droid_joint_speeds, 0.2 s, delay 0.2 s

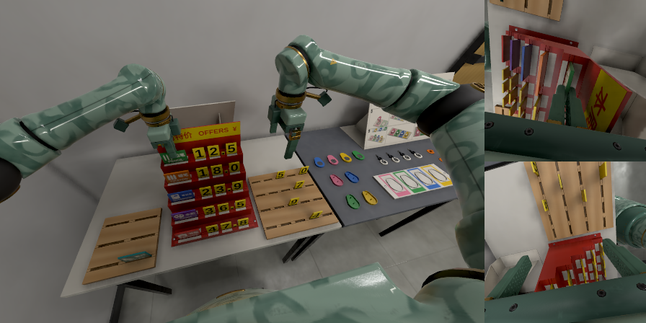R joints 94 44 -81 103 -131 123 106, 459 -210 275, 0 0 -100, -100 -1 0, 110. L joints 86 23 -78 81 123 -121 8, 522 118 232, 0 0 -100, 100 0 0, 4. Torso joints 419. Base. Camera 118 -17 592, 66 -15 -74, -22 -98 0

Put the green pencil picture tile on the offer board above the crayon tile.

[0.00, 0.01, 0.00, 0.01, 0.00, 0.00, 0.00, 0.00, 0.01, 0.00, -0.01, 0.02, 0.00, -0.01, 0.02, 0.83, 0.000, 0.000, 0.000, 0.00]
